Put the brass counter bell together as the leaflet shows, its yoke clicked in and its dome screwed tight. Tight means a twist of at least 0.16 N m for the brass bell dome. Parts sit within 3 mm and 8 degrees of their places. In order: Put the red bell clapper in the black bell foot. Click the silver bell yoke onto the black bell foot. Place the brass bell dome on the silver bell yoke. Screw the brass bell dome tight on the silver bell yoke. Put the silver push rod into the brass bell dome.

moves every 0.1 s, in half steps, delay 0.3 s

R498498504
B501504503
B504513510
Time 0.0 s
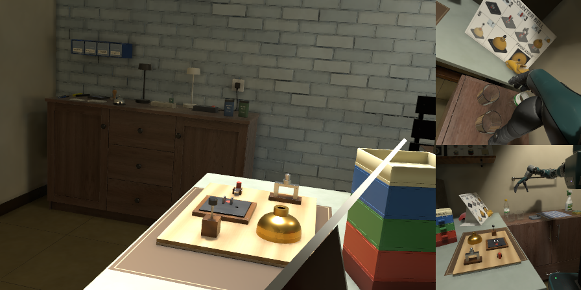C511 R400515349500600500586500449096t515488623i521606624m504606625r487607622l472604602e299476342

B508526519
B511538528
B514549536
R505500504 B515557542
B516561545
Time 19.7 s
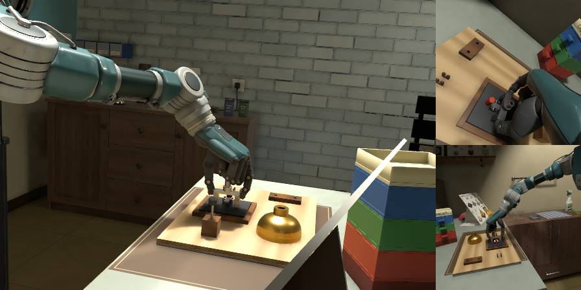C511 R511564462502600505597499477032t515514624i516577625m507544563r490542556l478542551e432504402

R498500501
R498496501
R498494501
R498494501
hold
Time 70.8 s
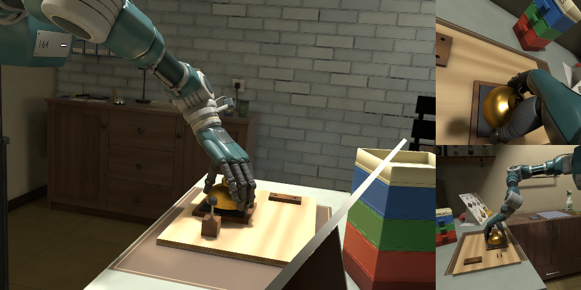C511 R511567462499600500592501461090t515494625i521599625m504599625r487600622l472599605e448480410

R501498502501440497500t500504500i500496500m500496500r500497500
R501498502502488499500i499500500
R499498503502536499500i500499500m500499500r500495500l500497501
R498500501500576500500t500508501i500496501m500499500
R499498503500602500500t502514501i500492501m500497500
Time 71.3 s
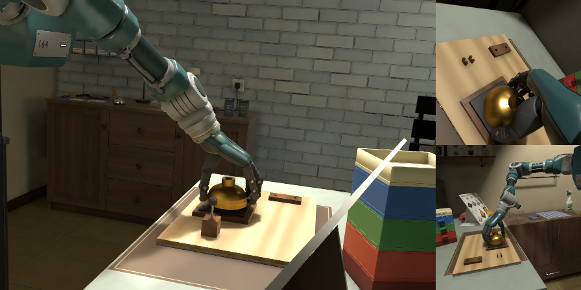C511 R511567462500600500597500524078t515500624i521593625m504592625r488592622l472593608e442473404

R499498504500614500500m500496500
R501498504499614498500i499492500m500495499r500499500l500499500
R501498502497614499500e553532571
R501498502498614501500t502513500m500496500
R501498502498614501500
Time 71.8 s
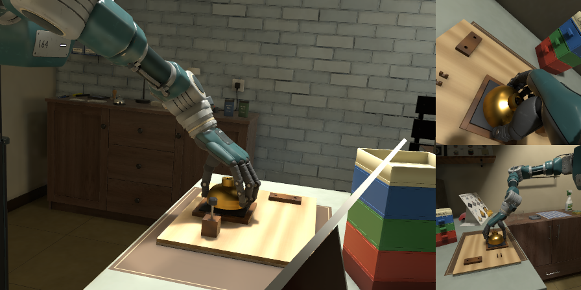C511 R511567462500600501581501442075t515502625i521592626m504592625r488588622l472590609e449485412

R499498503498612501500t501510500i500495500m500497500
R499498503498592501500t501503501i500498501m500499500e528522560
R499498503498564501500t500499500i500501500m500501500r500501500
R499496503500514500500t500499500i500501500m500501500r500502500l500502500
R497498503500466500500t501498500i500502500m500502500r500503500l501500500
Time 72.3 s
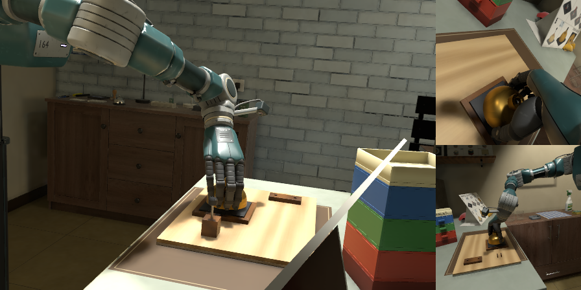C511 R511567462500600500497500400076t515501625i521593625m504592625r488587622l472589609e459493430

R498498501499424498500t500498500i500502500m500502500r500503500l500503499
R498500501499400498500t500494500i500506500m500507500r500507500l500506498
R499500503500390500500r500510500l499510496
R499500503500388500500
R499498503500388500500l500504498
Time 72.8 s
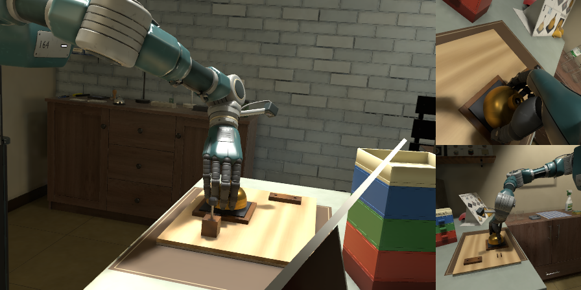C511 R511567462500600500524500403082t515498625i521596625m504595625r487591622l472592608e457488424

R499498503500388500500t501502500i500497500m500497500r500498500l501498501
R499498503500388500500t501504500i500495500m500495500r500496500l501496502
R499498503502390499500t500504500i500495500m500495500r500496500e459460455
R498498501502410499500t500504500i500495500m500495500r500496500l500496502
R500496500502440499500t500504500i500496500m500495500r500496500l500496502e480488479
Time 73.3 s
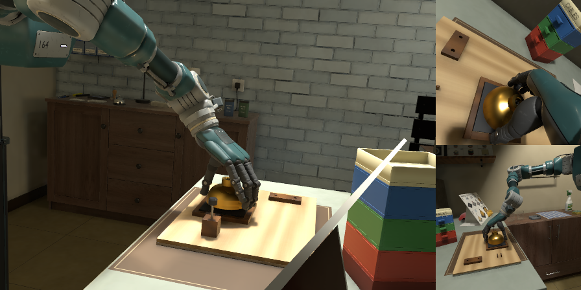C511 R511567462499600500596501471088t515495625i521598626m504598625r487598622l472599605e445479407

R501498502502488499500t500504500i500501500r500496500l500497501
R500498500502536499500t500502500i500499500m501500500r500494500l500496501
R499498503500576500500t500507501i500496501m500499500
R499500504500602500500t501513501i500492501m500497500e536534536
R499500504499612498500t501513501m500496500
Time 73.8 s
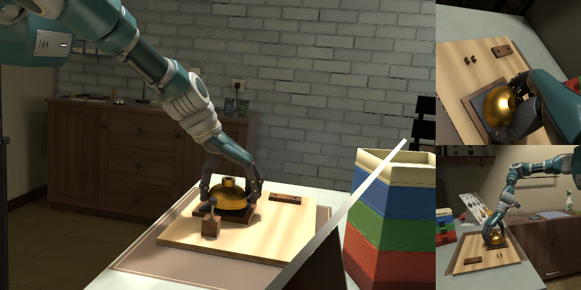C511 R511567462499600500598501520078t515500625i521594625m504592625r488592622l473592608e440478402

R501500504497614499500t502513500i500492500m500495500e558524567
R501500502498614501500
R499500503498614501500
R499500503498614501500t503514501
R499500504498610501500t502510501i499495501m500497500
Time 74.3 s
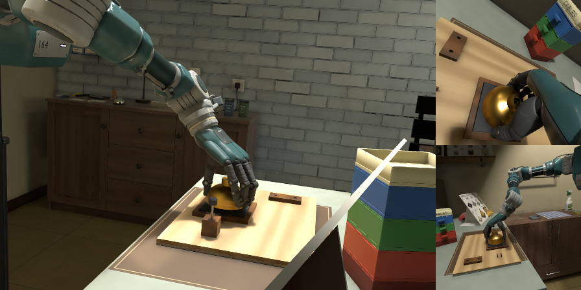C511 R511567462500600501574501433075t514502625i521592626m504592625r488588622l472590608e452486416

R499500504498590501500t501503500i500498500m500499500e527514558
R499500503498562501500t500499500i501500500m500501500r500501500e525492546
R499498503500514500500t500498500i500501500m500501500r500502500l500502500e515472518
R499498503500466500500t500498500i500502500m500502500r500503500l501500500
R498498501500424500500t500498500i500502500m500502500r500503500l500503499
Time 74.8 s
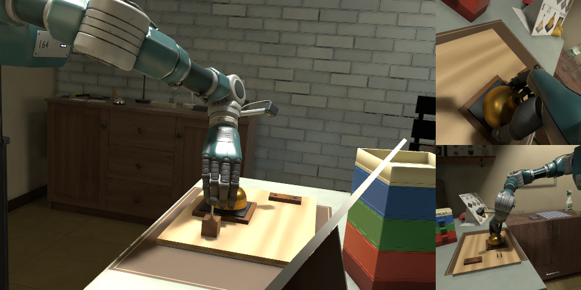C511 R511567462500600500488500401077t514501624i521593625m504592625r488588622l472590608e460491432

R498498501500400500500t500495500i500505500m500506500r500507500l500506498
R498498501500390500500t501495500i500505500m500506500r500510500l499510496e463474432
R499498503500388500500
R499500503500388500500
R498500505500388500500t501503500i500497500m500497500r500498500l500497501
